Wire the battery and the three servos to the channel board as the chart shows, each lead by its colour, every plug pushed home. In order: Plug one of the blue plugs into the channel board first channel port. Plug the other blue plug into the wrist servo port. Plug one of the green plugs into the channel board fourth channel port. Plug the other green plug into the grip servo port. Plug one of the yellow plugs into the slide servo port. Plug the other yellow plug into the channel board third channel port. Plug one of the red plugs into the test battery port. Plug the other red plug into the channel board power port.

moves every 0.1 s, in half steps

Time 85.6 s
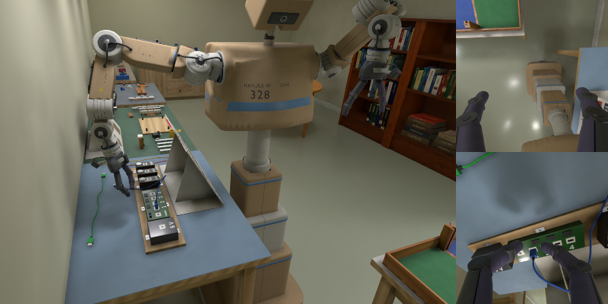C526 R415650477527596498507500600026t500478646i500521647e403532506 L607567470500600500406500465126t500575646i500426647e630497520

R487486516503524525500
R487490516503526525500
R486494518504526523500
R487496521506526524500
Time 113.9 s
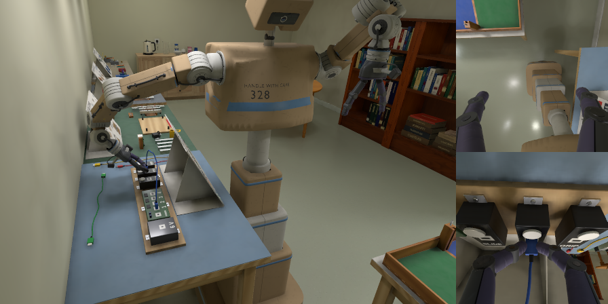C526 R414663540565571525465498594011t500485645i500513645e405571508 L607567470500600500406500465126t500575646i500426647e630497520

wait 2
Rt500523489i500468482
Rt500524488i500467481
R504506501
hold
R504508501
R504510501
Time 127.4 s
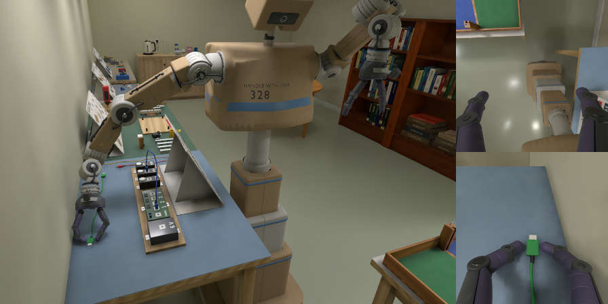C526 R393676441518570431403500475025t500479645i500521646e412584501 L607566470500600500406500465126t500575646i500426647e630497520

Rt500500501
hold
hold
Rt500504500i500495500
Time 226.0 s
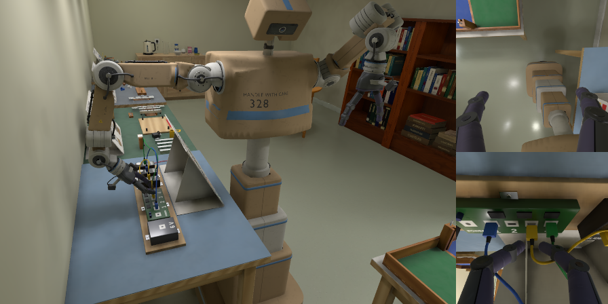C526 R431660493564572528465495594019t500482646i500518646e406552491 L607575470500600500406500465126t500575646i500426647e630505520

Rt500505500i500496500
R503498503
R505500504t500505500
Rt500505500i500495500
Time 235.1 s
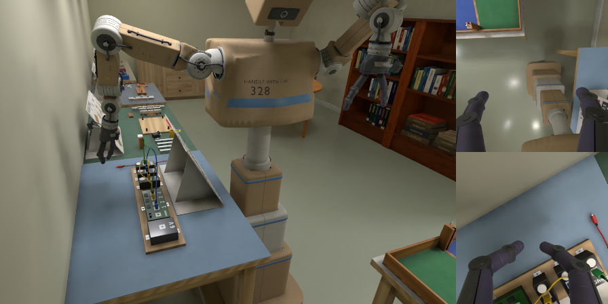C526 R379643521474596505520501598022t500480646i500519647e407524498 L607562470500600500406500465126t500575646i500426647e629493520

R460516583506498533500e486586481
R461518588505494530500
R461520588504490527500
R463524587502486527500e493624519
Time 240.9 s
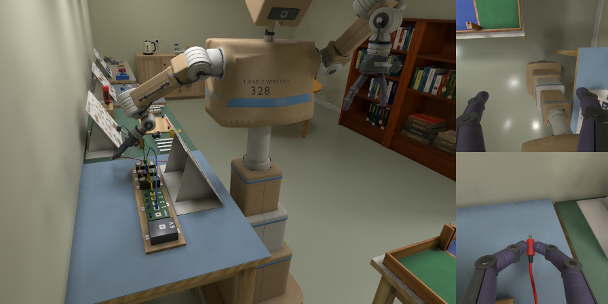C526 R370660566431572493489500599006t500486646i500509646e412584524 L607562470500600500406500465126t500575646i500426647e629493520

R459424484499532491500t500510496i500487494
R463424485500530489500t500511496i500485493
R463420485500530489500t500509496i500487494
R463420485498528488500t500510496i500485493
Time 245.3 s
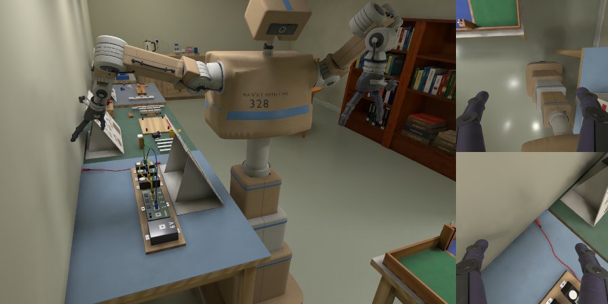C526 R357624540455586523545500589126t500426646i500574647e412535483 L607575470500600500406500465126t500575646i500426647e630505520

R494554526504486510500t500512500i500488500
R490570530506482513500t500512500
R486568529506482513500t500511500i500490499
R488566530503482514500t500507500i500490499
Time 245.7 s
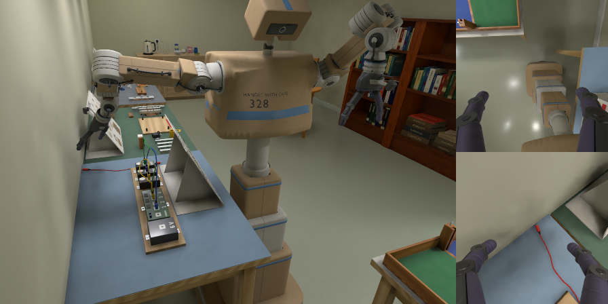C526 R355638545446582520535500594105t500439646i500561647e407546489 L607575470500600500406500465126t500575646i500426647e630505520

R492568531503480514500t500505500i500489500
R491568533503478514500t500505500i500488500
R487568532504478512500t500505499i500488499
R486566531502478512500t500507499i500488495
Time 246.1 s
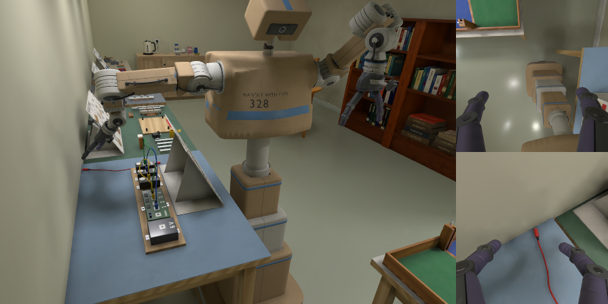C526 R352652551437577513521500598084t500446646i500546646e404562497 L607575470500600500406500465126t500575646i500426647e630505520

R483566528502476512500t500508500i500488490
R477564525500476511500t500508500i500487485
R470560522500474511500t500508497i500489488
R463558522500474511500t500508493i500490493
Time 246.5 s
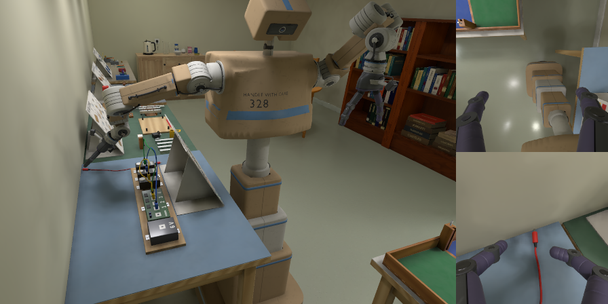C526 R346665556431572502503500600057t500457644i500531632e405578508 L607575470500600500406500465126t500575646i500426647e630505520

R461554521498474510500t500508491i500490498
R465546516499478508500t500512487i500489499
R475530509500484506500t500511490i500495500
R485514505t500509494i500495500
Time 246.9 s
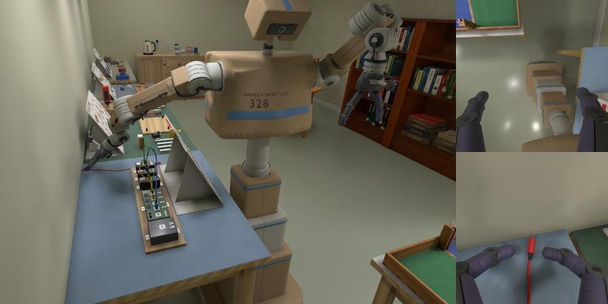C526 R340674558428569492489500599034t500470631i500521630e409589520 L607575470500600500406500465126t500575646i500426647e630505520

Rt500506498i500497500
R502498501t500505500
Rt500505500
hold
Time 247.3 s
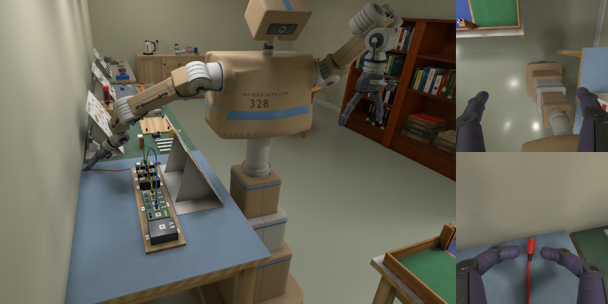C526 R340674558428569492489500599025t500476630i500518630e409590521 L607575470500600500406500465126t500575646i500426647e630505520

Rt500505498i500495498
R500498500t500504500i500499500
Rt500501499i500497499
R500498500t500503499i500495498
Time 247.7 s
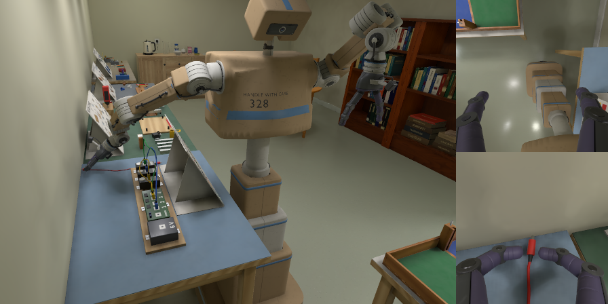C526 R340674558428569492489500599019t500480629i500516630e409590521 L607575470500600500406500465126t500575646i500426647e629505520

Rt500501501i500502501
Rt500501501
Rt500500501
R495502502500502500500t500499500i500504501
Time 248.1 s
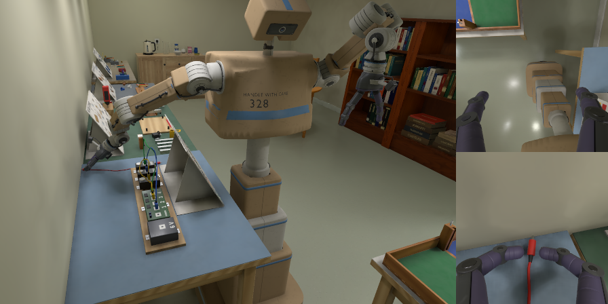C526 R339674558428569492489500599019t500481630i500517630e409590521 L607575470500600500406500465126t500575646i500426647e630505520

R487510501500506500500
R487514501498506499500
R493514501500504500500
R499512502
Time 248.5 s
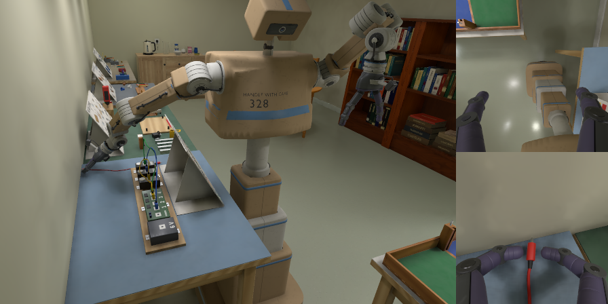C526 R337678558428569494493500600022t500480630i500520631e410592523 L607575470500600500406500465126t500575646i500426647e630505520

R499508502
R501504503
hold
hold
Rt500506500i500495500
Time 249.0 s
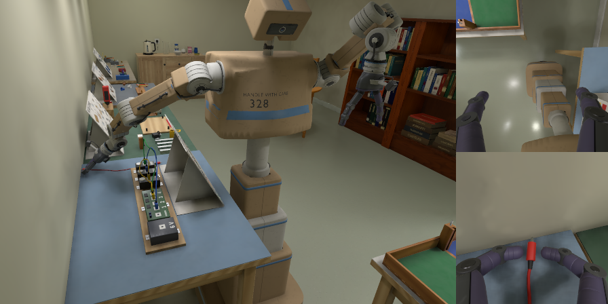C526 R337679558428569494493500600023t500480630i500520631e411593524 L607575470500600500406500465126t500575646i500426647e630505520

hold
Ri500495500
Rt500503500i500495500
Ri500495500
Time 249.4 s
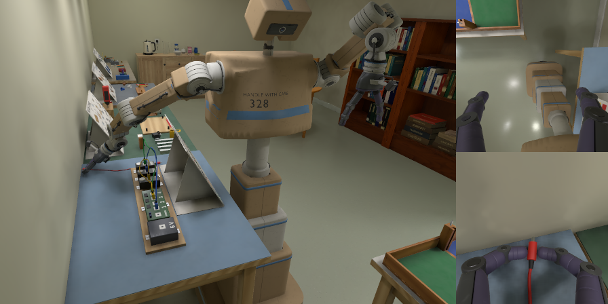C526 R337679558428569495493500600012t500486630i500514631e411593524 L607575470500600500406500465126t500575646i500426647e629505520

Rt500497500i500495500
Rt500499500i500499499
Rt500501499i500496498
Rt500505497i500494496
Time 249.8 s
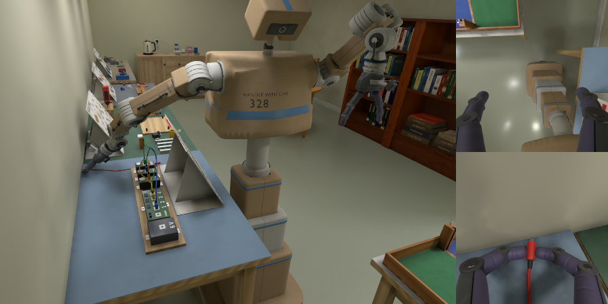C526 R337679558428569494493500600010t500485630i500512630e411593524 L607575470500600500406500465126t500575646i500426647e629505520

Rt500506497i500493496
Rt500504499i500495498
Rt500502500i500498499
R499494502
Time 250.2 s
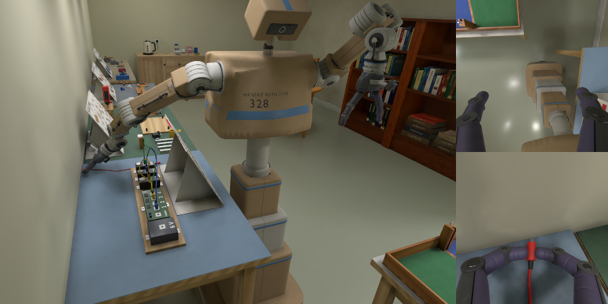C526 R337679558428569495493500600007t500487629i500511630e411593524 L607575470500600500406500465126t500575646i500426647e629505520

R499490502i500497499
R500484500
R502480501
R504478501
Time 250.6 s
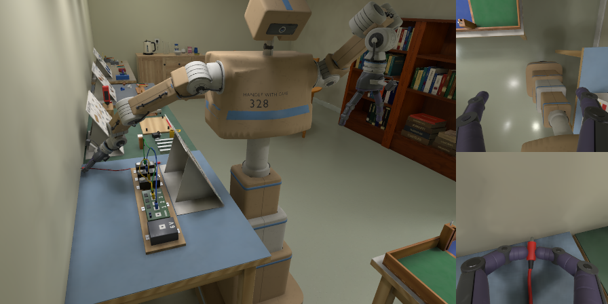C526 R337677557428569495493500600008t500487629i500511630e410591522 L607575470500600500406500465126t500575646i500426647e629505520

R507476503
R512476503e495492481
R516478502
R518480503
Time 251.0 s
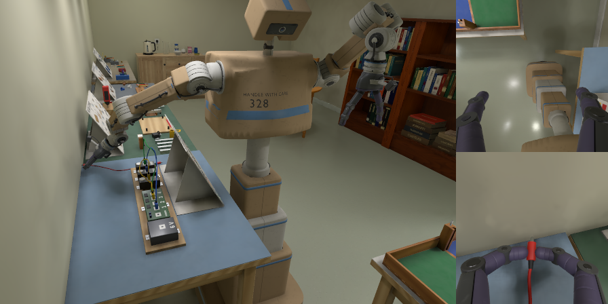C526 R339672558428569495493500600008t500487629i500511630e409589519 L607575470500600500406500465126t500575646i500426647e630505520

R516482504
hold
hold
hold
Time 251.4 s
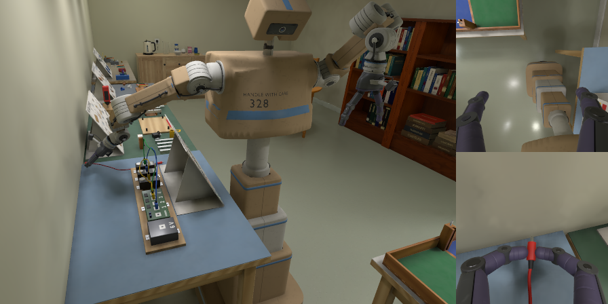C526 R341670558428569495493500600008t500487629i500511630e408588517 L607575470500600500406500465126t500575646i500426647e630505520

hold
R513468501499508497500
R522438500498516495500
R523420496499518493500t500503499i500496498
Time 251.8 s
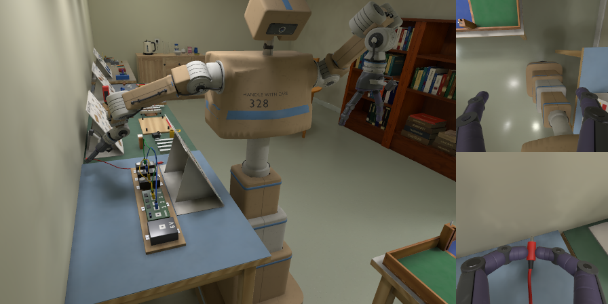C526 R343663558429570499500501600008t500487629i500511630e406583513 L607575470500600500406500465126t500575646i500426647e630505520

R519420495499520491500i500495497
R515414495499520491500t500504498i500494497
R512414496499522491500t500504498i500493496
R512414498499522491500t500505498i500492496
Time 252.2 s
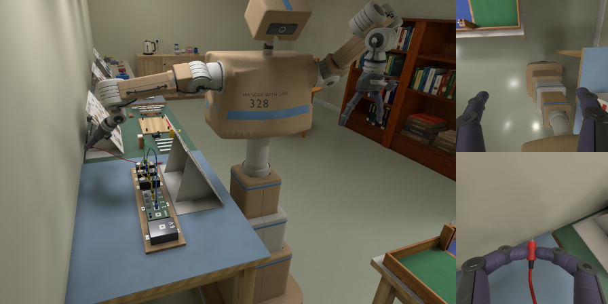C526 R346647557433574509514501599007t500487629i500511630e403570504 L607575470500600500406500465126t500575646i500426647e630505520

R512416496497522490500t500505497i500491495
R510434496497518492500
R505452498498514495500
R503474499t500504498i500492496
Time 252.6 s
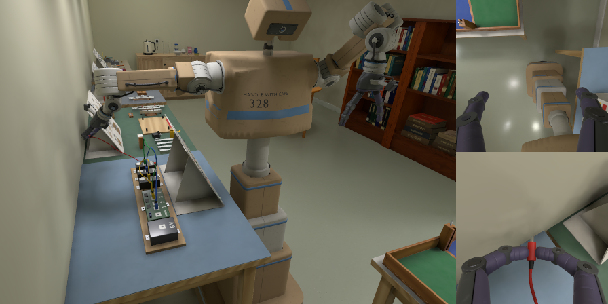C526 R348635556438577516526501597007t500488629i500511630e404559497 L607575470500600500406500465126t500575646i500426647e630505520

R502488501t500502499i500495498
R501496503501500498500i500496498
hold
hold
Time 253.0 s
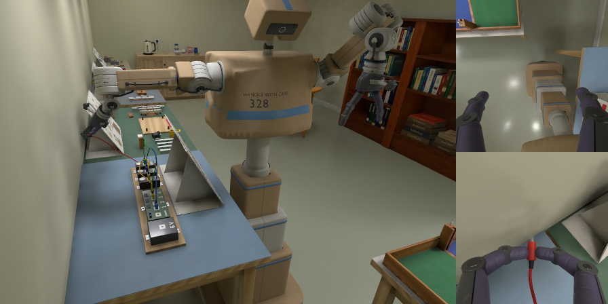C526 R348634556438577516526501597007t500487629i500511630e404558496 L607575470500600500406500465126t500575646i500426647e630505520

hold
R503458499499506497500
R502420494497514492500
R507402483496520488500i500495498e516454461
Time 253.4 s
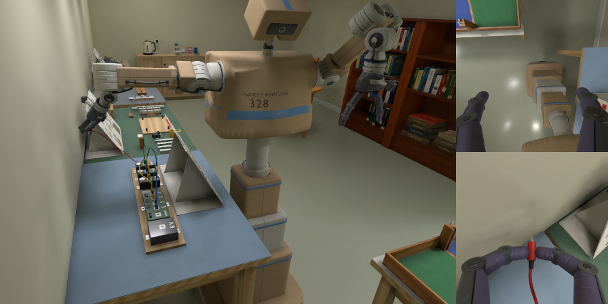C526 R348625555442579519532501595007t500487629i500511630e404554494 L607575470500600500406500465126t500575646i500426647e630505520

R514410469496520488500t500503499i500494497
R523438447496518490500i500493497
R531464428496516490500t500504498i500492496
R534480415497512492500t500505498
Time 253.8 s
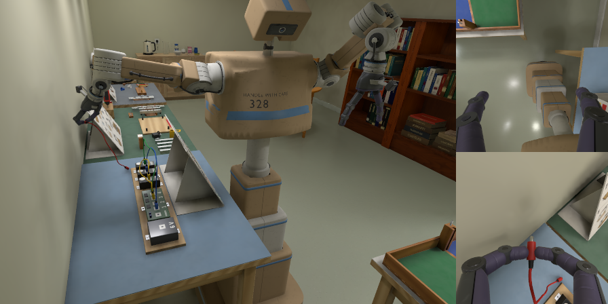C526 R353614543450583523543501590007t500487630i500511631e411542483 L607575470500600500406500465126t500575646i500426647e629505520

R534490410498510495500t500506497i500491495
R532494409498508495500t500505498i500493496e563446443
R533498412498506495500t500505497i500491495
R535500411498504495500i500492496e562454458
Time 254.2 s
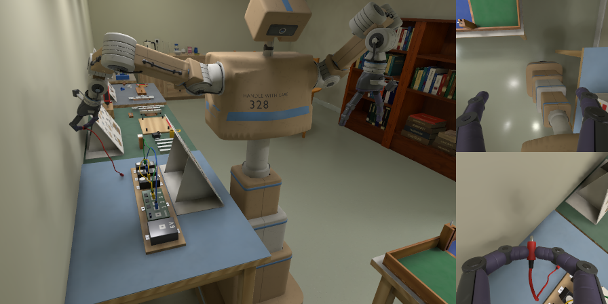C526 R359613524453585524547501588006t500488630i500511631e423532471 L607575470500600500406500465126t500575646i500426647e629506520

R537504412498504495500t500503498i500495497e562458464
R539508412498504495500t500502499i500496498
R540516417498502495500e552480471
R536522420498502495500e542478480
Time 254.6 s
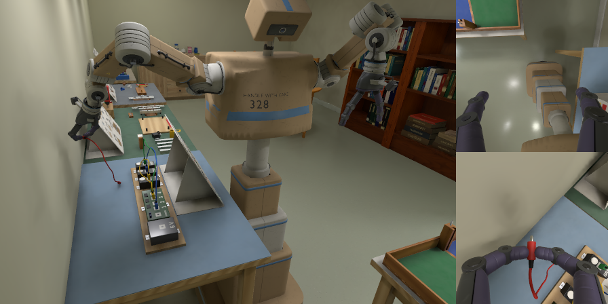C526 R367616506456587524549500587007t500487630i500511631e435525464 L607575469500600500406500465126t500575646i500426647e629505520

R535528422498502495500e533474494
R537532422498502495500e525480497
R540536427e514482501
R534532442e504486506
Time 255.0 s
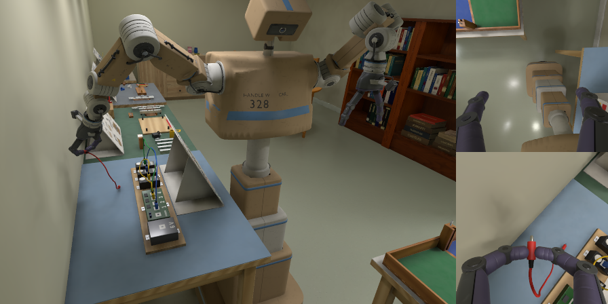C526 R374624490459588524550500587007t500487630i500511631e440521463 L607575470500600500406500465126t500575646i500426647e630505520

R523522458498500499500
R513510479e498496506
R506500496498500499500
R503498503
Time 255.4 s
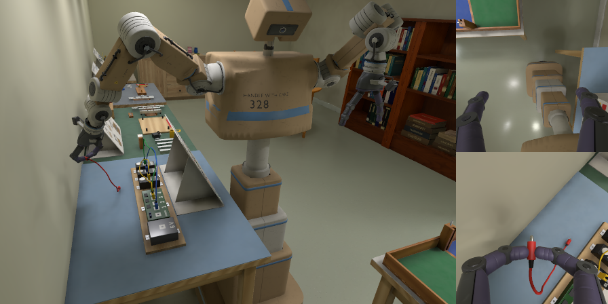C526 R376626486459588523550500586007t500487630i500511631e440519464 L607575470500600500406500465126t500575646i500426647e630505520

hold
hold
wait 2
R503496503
hold
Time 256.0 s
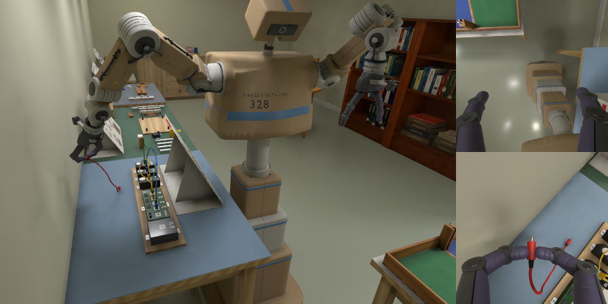C526 R376626486459588523550500587007t500487630i500511631e440519464 L607575470500600500406500465126t500575646i500426647e629505520

hold
hold
R491542512502492505500e468530500
R484590517505486509500
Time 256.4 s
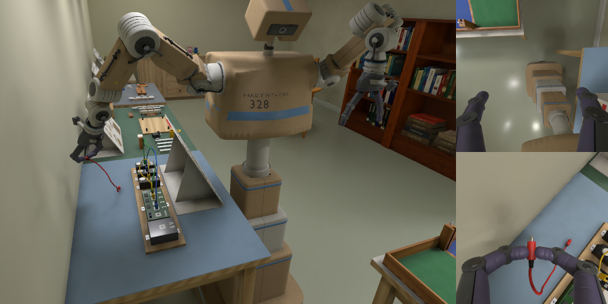C526 R376629486458588523549501587007t500487630i500511631e438521464 L607575470500600500406500465126t500575646i500426647e630505520

R480616518506480511500e425592505
R482612512506476513500t500503498i500495497e424594519
R486600507503470514500t500504498i500494496e424588534
R490582503503466514500i500493496e431582544
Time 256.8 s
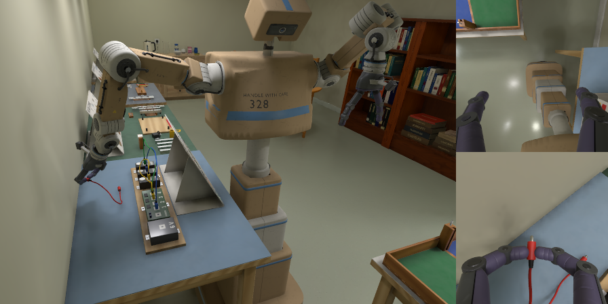C526 R372652488448583519534500594006t500488630i500511630e422539468 L607575469500600500406500465126t500575646i500426647e630505520

R499552487501464513500t500505497i500492495e450558540
R508528469500462511500i500491495e468538531
R517512446499460508500i500493496
R524506428500460506500t500504498e484516519
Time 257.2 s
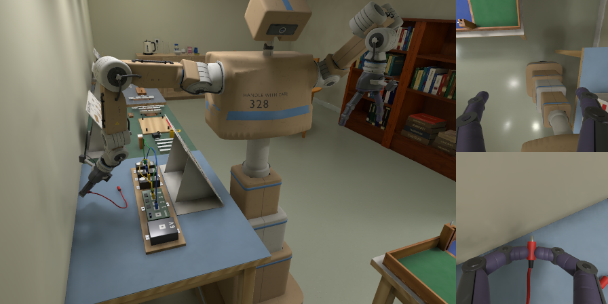C526 R373660481439579505508500600006t500488630i500511630e415547474 L607575470500600500406500465126t500575646i500426647e630505520

R530502413500460506500t500503498i500495497
R534502404498460506500t500502499i500496498
R537504401498460506500
R539508397498462506500e478542528
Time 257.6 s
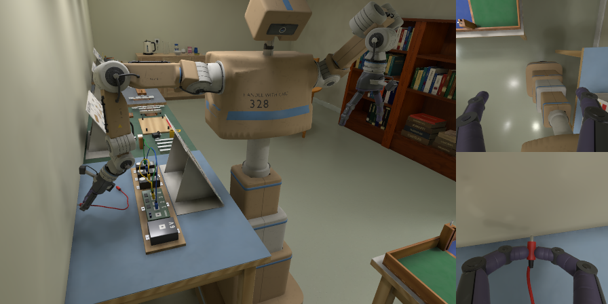C526 R379661461437577488481500598006t500488630i500511630e413551477 L607575470500600500406500465126t500575646i500426647e630505520

R540512393497464507500t500503498i500495497
R536514394494466510500t500504498i500494497e459610593
R534514397493468512500i500493496
R544520401491470512500t500505498i500492496
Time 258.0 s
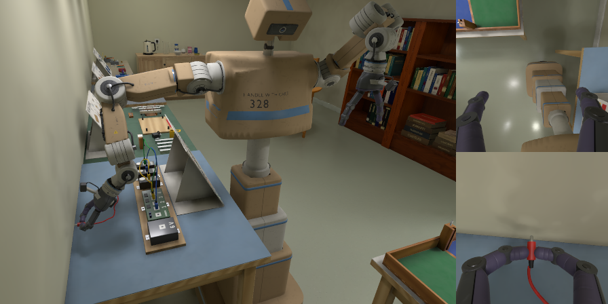C526 R386664439437573471458500591006t500488630i500510630e407570492 L607575470500600500406500465126t500575646i500426647e630505520

R548526401490472513500t500505497
R549532399488474515500t500506497i500491495
R546536400485476516500
R543534403485478516500
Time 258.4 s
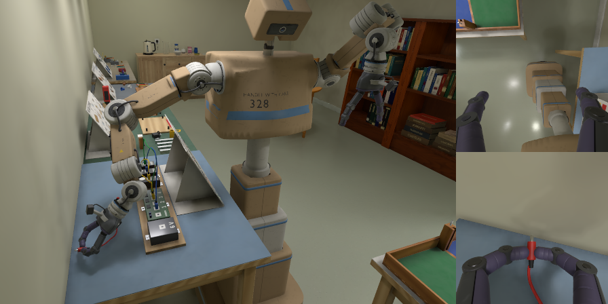C526 R395671418437565457444499583005t500488630i500510630e413588491 L607575469500600500406500465126t500575646i500426647e630505520

R539526419486480514500
R530514441489486511500
R518504471491492505500
R508498490
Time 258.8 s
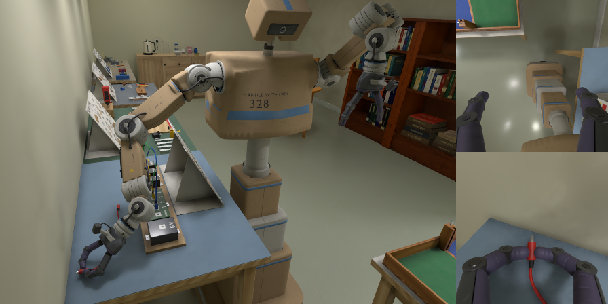C526 R401676405436557448437500577005t500488630i500510630e422596484 L607575469500600500406500465126t500575646i500426647e630505520

Rt500505497i500492496
Rt500503499i500495498
Rt500502499i500497499
R503500503499498502500t500501499
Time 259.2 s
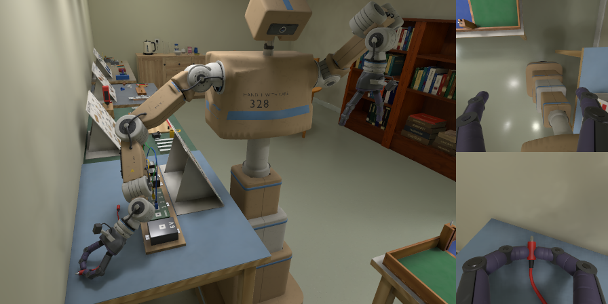C526 R401676404437556447436501577006t500488630i500510630e422596484 L607575470500600500406500465126t500575646i500426647e630505520

R505504504497500503500
R504506506497500503500e509506488
R504504506496500505500t500502499
R502502505496500505500
